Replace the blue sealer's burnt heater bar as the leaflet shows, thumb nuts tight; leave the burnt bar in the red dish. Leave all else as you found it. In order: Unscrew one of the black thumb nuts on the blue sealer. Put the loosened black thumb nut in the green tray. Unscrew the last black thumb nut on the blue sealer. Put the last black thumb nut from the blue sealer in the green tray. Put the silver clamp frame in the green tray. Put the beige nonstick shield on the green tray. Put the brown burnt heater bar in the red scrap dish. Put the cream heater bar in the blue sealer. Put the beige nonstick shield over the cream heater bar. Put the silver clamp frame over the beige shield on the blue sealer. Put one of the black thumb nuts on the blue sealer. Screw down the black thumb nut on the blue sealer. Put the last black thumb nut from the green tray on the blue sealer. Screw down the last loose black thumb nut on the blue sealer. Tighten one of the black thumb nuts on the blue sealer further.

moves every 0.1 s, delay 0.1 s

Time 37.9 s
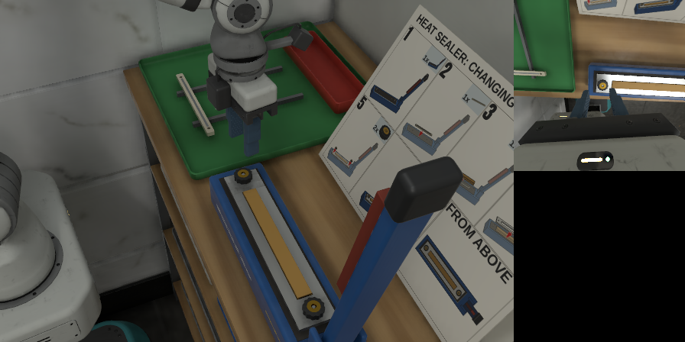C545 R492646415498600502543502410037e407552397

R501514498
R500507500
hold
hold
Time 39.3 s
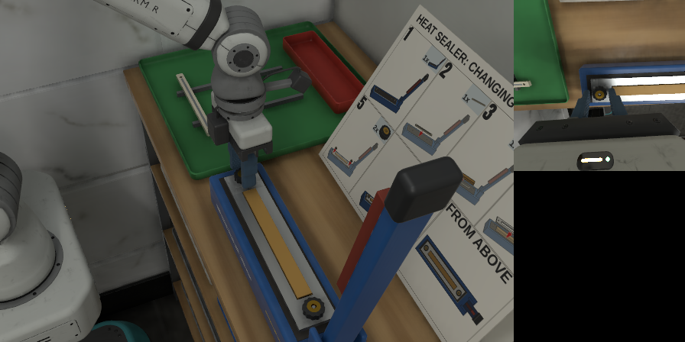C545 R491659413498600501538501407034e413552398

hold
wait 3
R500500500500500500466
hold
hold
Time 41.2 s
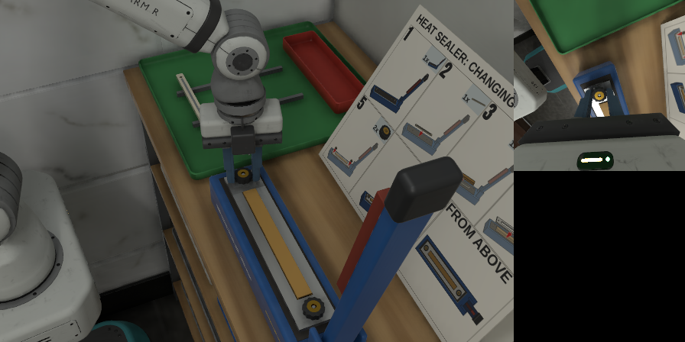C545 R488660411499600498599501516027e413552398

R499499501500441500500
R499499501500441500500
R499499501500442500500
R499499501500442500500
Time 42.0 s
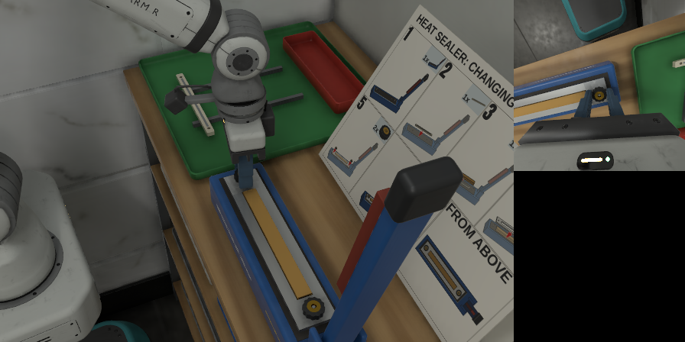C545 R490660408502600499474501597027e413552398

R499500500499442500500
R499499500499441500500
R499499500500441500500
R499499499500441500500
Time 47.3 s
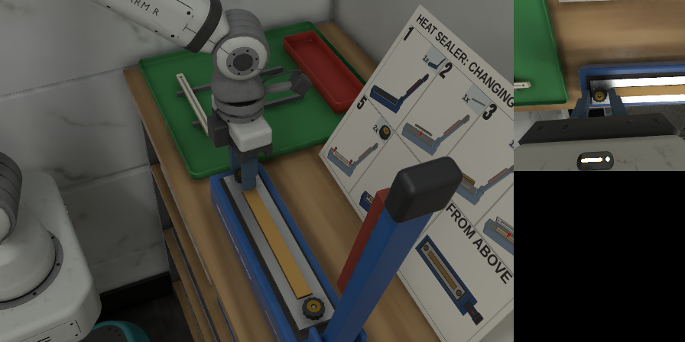C545 R491660413498600501537502407035e413552398

hold
hold
hold
hold
R500500500500486500500
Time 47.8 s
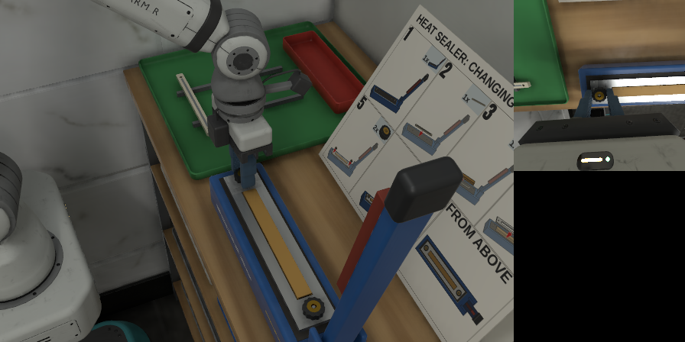C545 R491659413498600501537502407027e413552398

R500500500500463500500
R499500500500445500500
R499500500500438500500
R499500500500437500500
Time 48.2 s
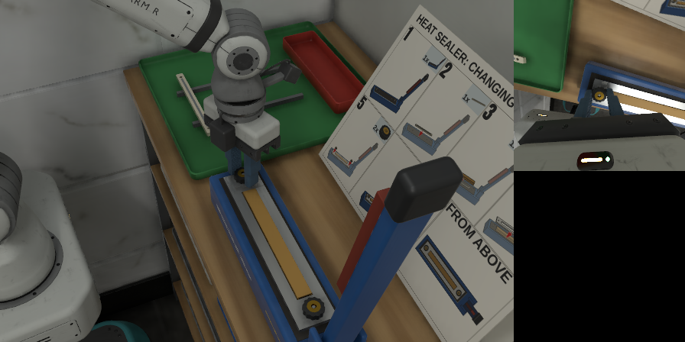C545 R490659413498600500573502432027e413552398

R499500500500437500500
R499500500500437500500
R499500500500437500500
R499500500500437500500
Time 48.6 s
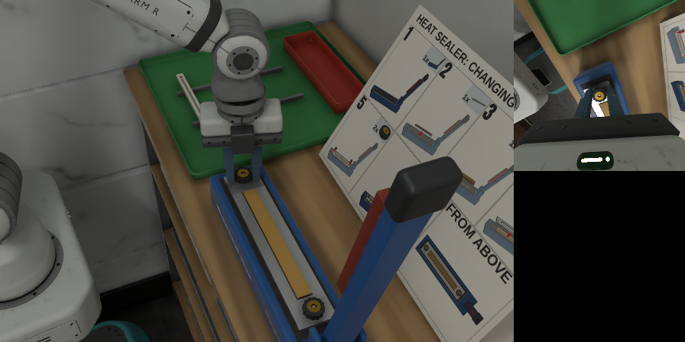C545 R488659412498600499599502515027e413552398

R499500500500437500500
R499500500500437500500
R499500500500436500500
R499500500500436500500
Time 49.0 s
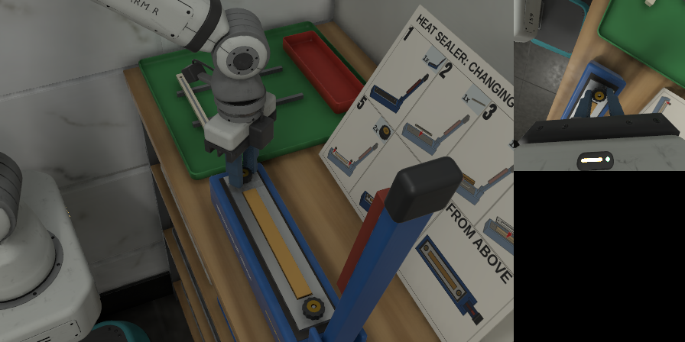C545 R488659410500600498559502580027e413552398

R499500500500437500500
R499500500500437500500
R499500500500437500500
R499500500500437500500
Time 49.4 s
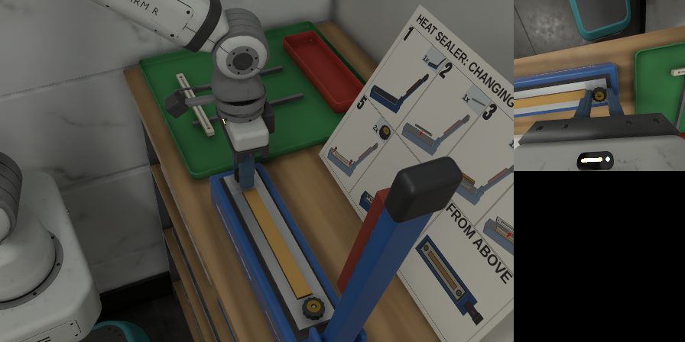C545 R490659408502600499463502593027e412552398

R499500500500437500500
R499500500500437500500
R499500500500437500500
R499500500500437500500
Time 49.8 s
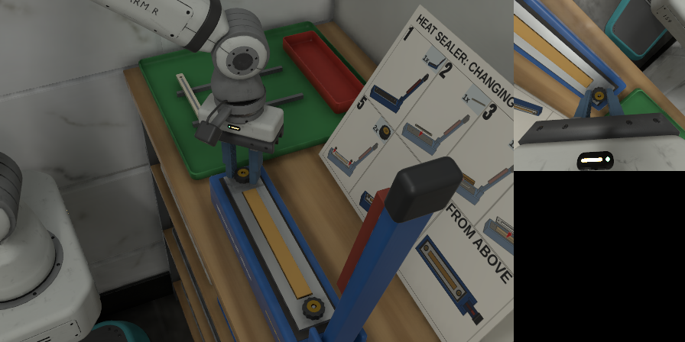C545 R493659409502600501404502529027e412552398

R499500500500437500500
R499500500500437500500
R499500500500437500500
R499500500500436500500
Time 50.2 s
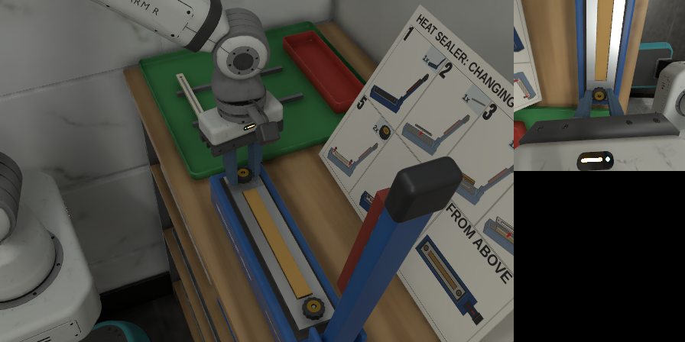C545 R493659411501600502417502444027e413552398

R499500500500436500500
R499500500500450500500
R499500500500474500500
hold
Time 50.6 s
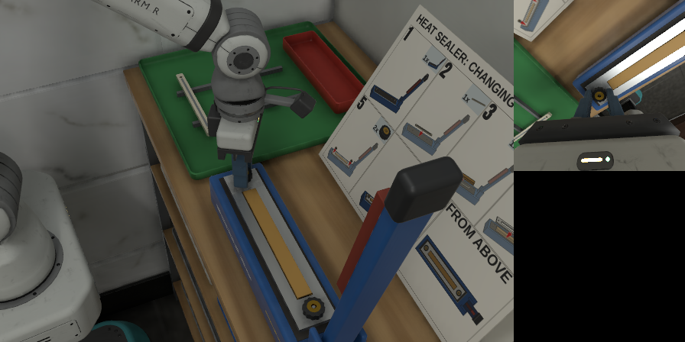C545 R492659413499600502487502401027e413552398

hold
hold
R499500500500501500514
R499500500500501500508
hold
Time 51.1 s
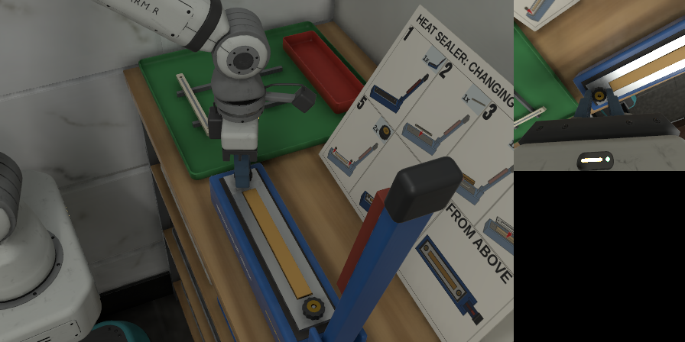C545 R492659413499600502494502400027e413552398

hold
R501500500500513500500
R501500500500537500500
R500500500500556500500
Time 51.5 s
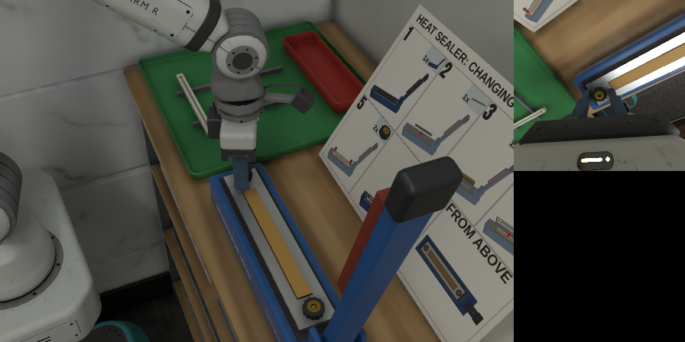C545 R492659413499600502487502401035e413552398

R500500500500562500500
R500499500500563500500
R500500500500563500500
R500500500500563500500
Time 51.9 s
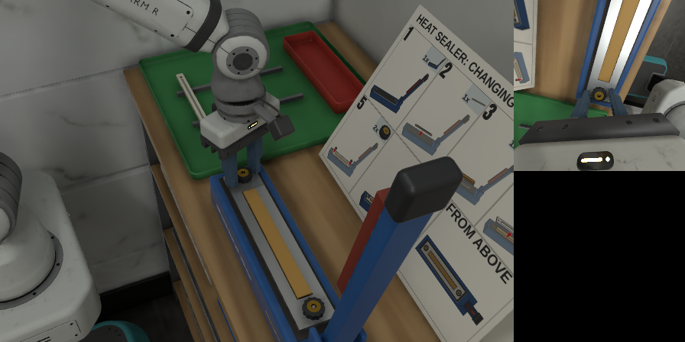C545 R493659411501600502418502442035e413552398

R500500500500563500500
R500499500500563500500
R500500500500563500500
R500500500500563500500
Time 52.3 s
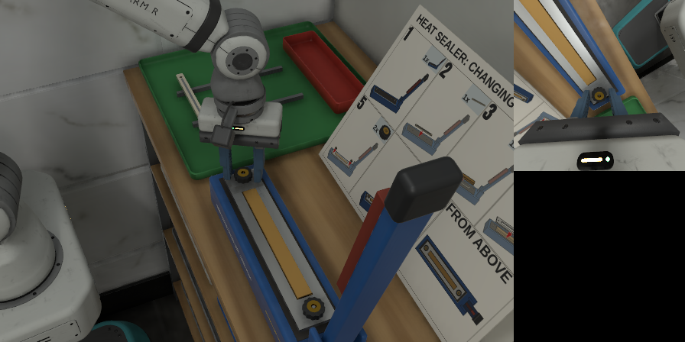C545 R492659409502600501404502528035e412552398

R500500500500563501500
R500500500500563501500
R500500500500563500500
R500500500500563500500
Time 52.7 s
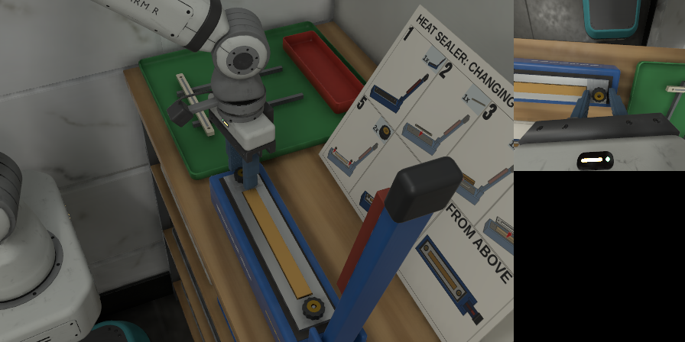C545 R491659408501600499452501588035e413552398

R500499500500563500500
R500500500500563500500
R500500500500563500500
R500500500500563500500
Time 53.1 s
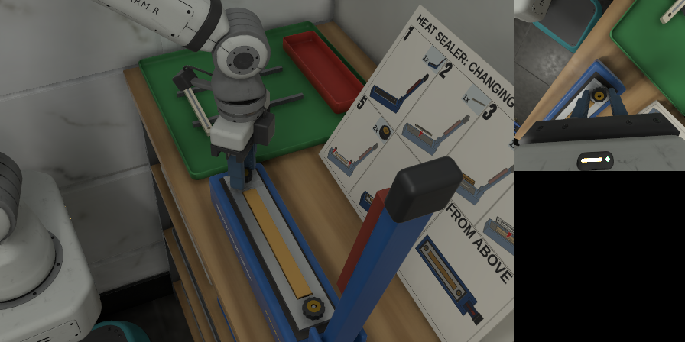C545 R489659409500600498549502587035e413552398

R500500500500563500500
R500500500500563500500
R499499500500563500500
R500499500500563500500
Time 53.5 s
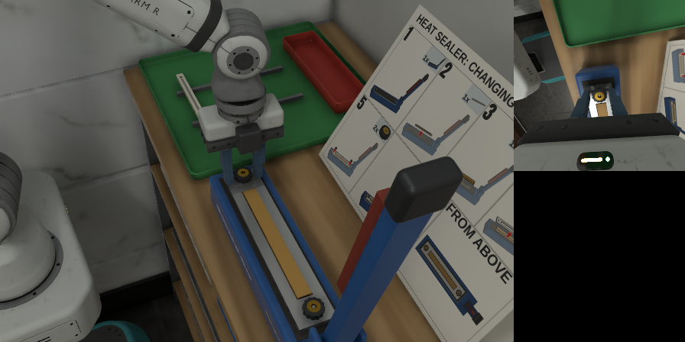C545 R488659412498600499599502516035e413552398

R500500500500563500500
R500500500500563500500
R500500500500563500500
R500500500500550500500
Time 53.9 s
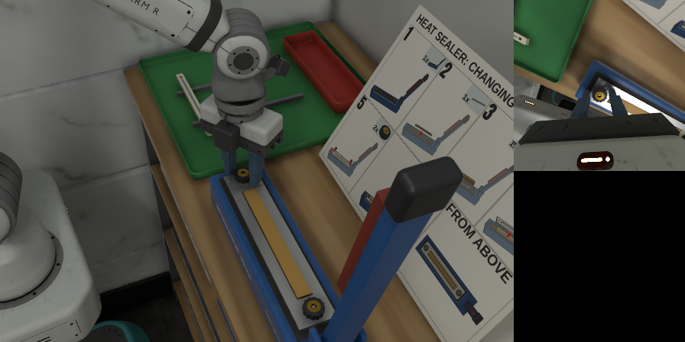C545 R490659413498600501574502433035e413552398

R500500500500526500500
hold
hold
hold
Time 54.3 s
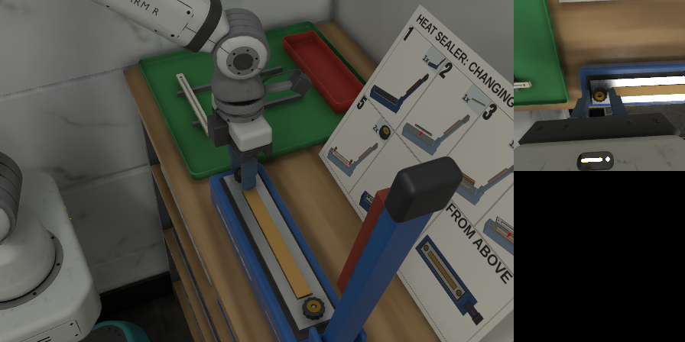C545 R491659413498600502537502407035e413552398

R500500500500500500487
hold
hold
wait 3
R500500500500486500500
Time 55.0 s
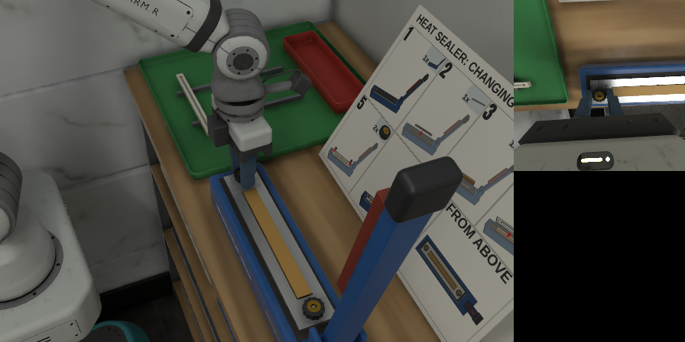C545 R491659413498600502537502407027e413552398

R500500500500463500500
R500500500500445500500
R500500500500438500500
R500500500500436500500
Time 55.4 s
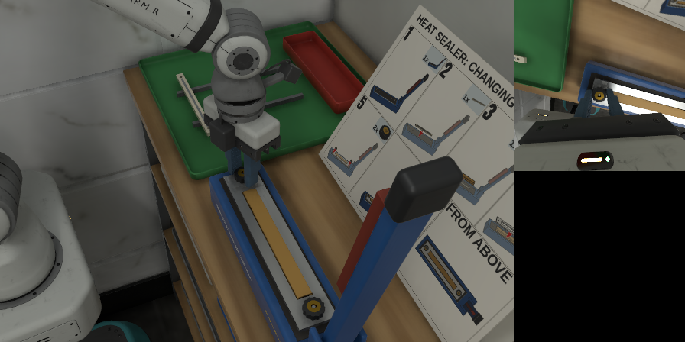C545 R490659413498600501573502432027e413552398

R500500500500437500500
R500500500500437500500
R500500500500437500500
R499500500500437500500
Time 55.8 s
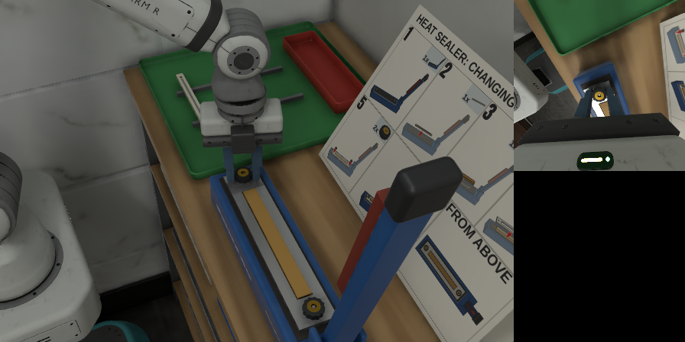C545 R488659411498600499599502515027e413552398

R499500500500437500500
R499500500500437500500
R499500500500436500500
R499500500500436500500
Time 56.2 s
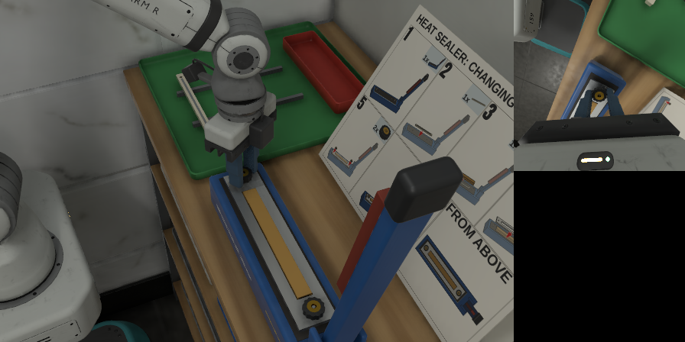C545 R489659409500600498550502587027e413552398

R499500500500437500500
R499500500500437501500
R499500500500437501500
R499500500500437500500
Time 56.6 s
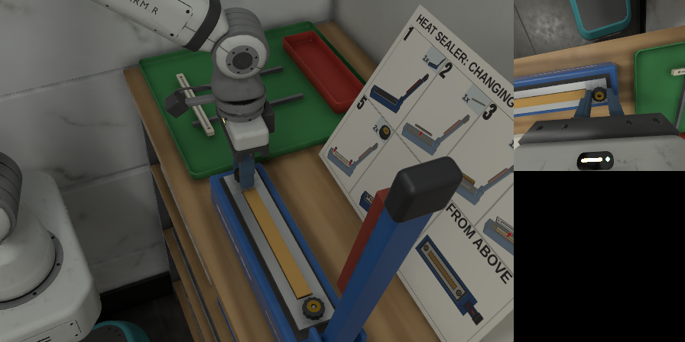C545 R491659408502600499463502593027e412552398

R499500500500437500500
R499500500500437500500
R499499500500437500500
R499499500500437500500
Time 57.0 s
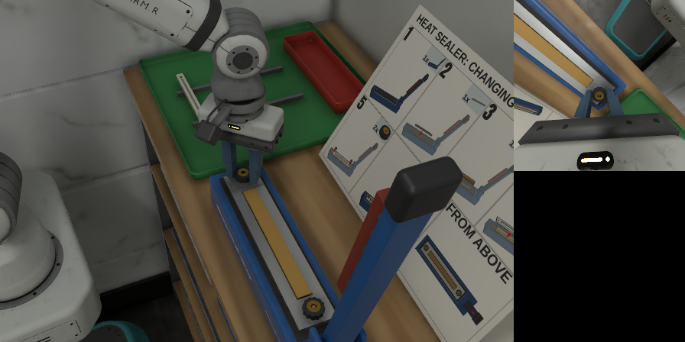C545 R493659409502600501404502529027e412552398

R499500499500437500500
R499499500500437500500
R500499500500437500500
R500499500500437500500
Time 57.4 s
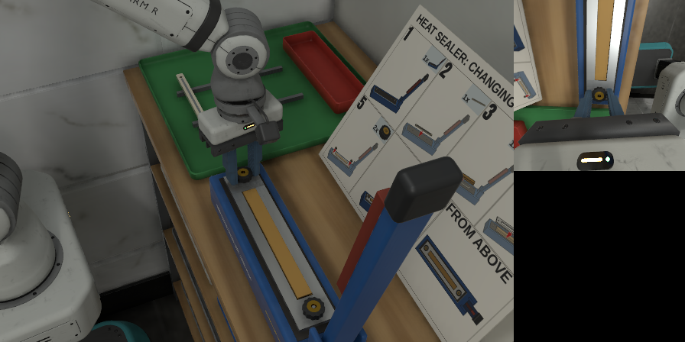C545 R493659411501600502418502443027e412552398

R500499500500437500500
R500500500500450500500
R500500500500474500500
hold
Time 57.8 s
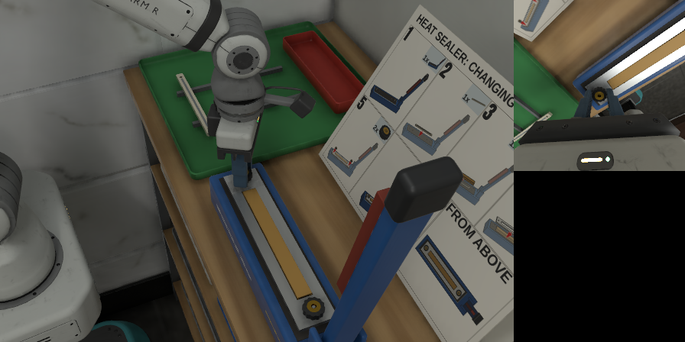C545 R492659413499600502487502401027e412552398

hold
hold
R500500500500500500515
R500500500500500500508
hold
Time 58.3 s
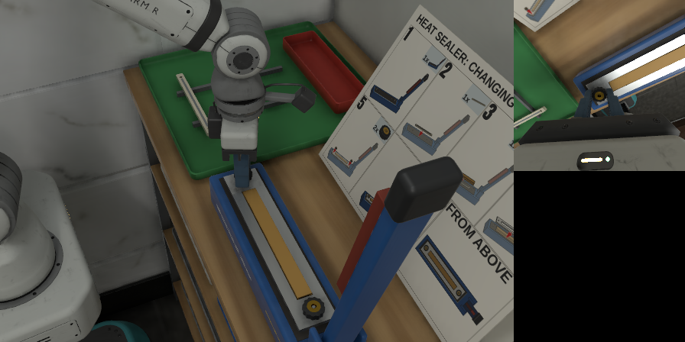C545 R492659413499600502493502400027e413552398

hold
R500499500500513500500
R500499500500537500500
R500500500500556500500
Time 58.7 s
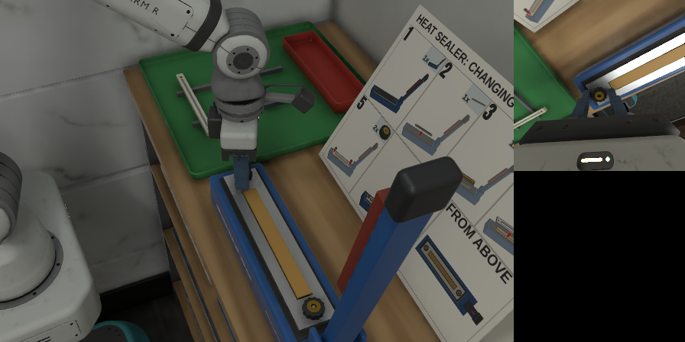C545 R492659413499600502487502401035e412552398

R500500500500562500500
R500500500500563500500
R500499500500563500500
R500500500500563500500
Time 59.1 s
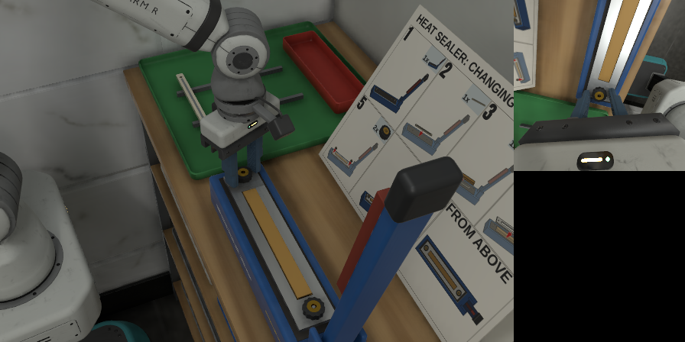C545 R493659411501600502418502443035e412552398

R500500500500563500500
R500500500500563500500
R500500500500563501500
R500500500500563501500
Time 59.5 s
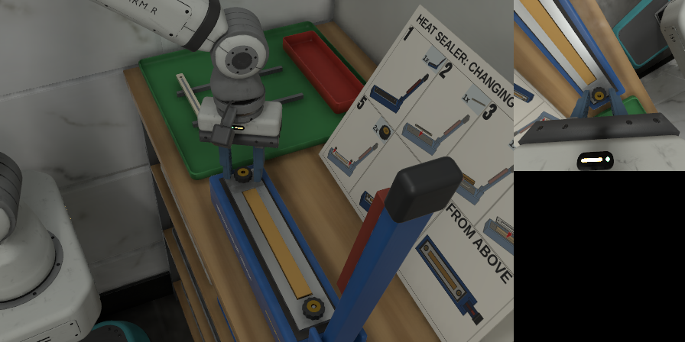C545 R493659409502600501404502528035e412552398

R500500500500563500500
R500500500500563500500
R500500500500563500500
R500500500500563500500
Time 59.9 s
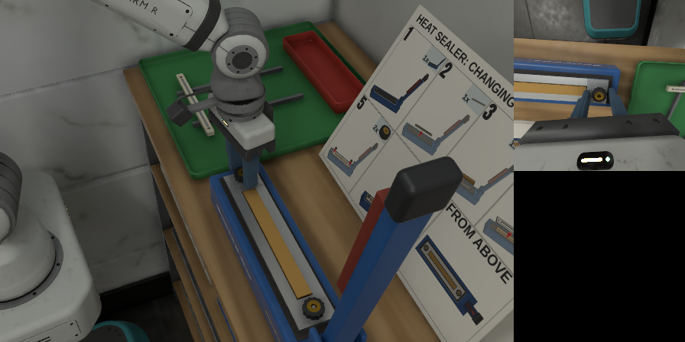C545 R490659408502600499462502593035e412552398

R500500500500563500500
R500499500500563500500
R500500500500563500500
R500500500500563500500
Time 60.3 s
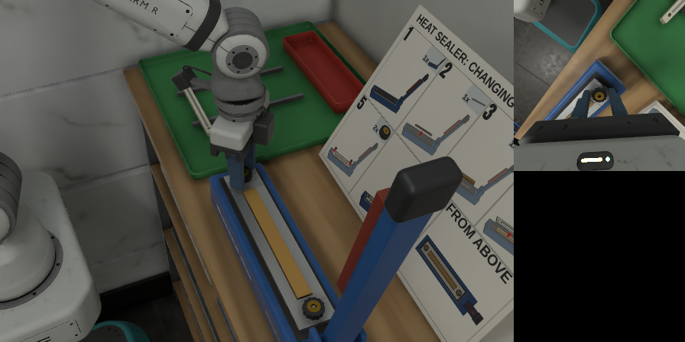C545 R489659409500600498549502587035e412552398

R500500500500563500500
R500499500500563500500
R500500500500563500500
R500500500500563500500
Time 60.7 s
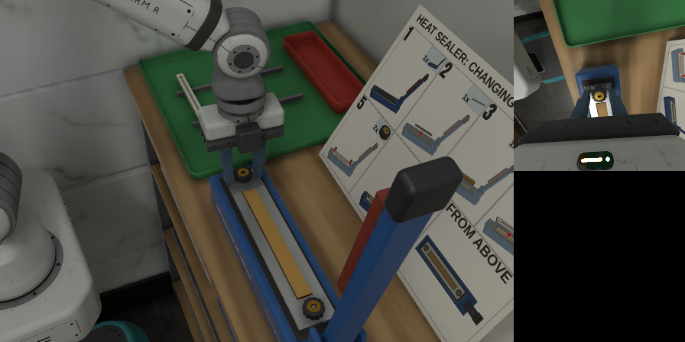C545 R488659412498600498599502516035e413552398

R500500500500563500500
R500500500500563499500
R499500500500563499500
R500500500500550500500
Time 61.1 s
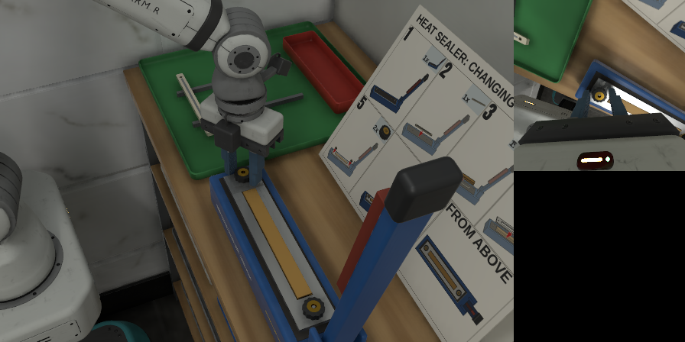C545 R490659413498600500574502433035e413552398

R500499500500526500500
hold
hold
hold
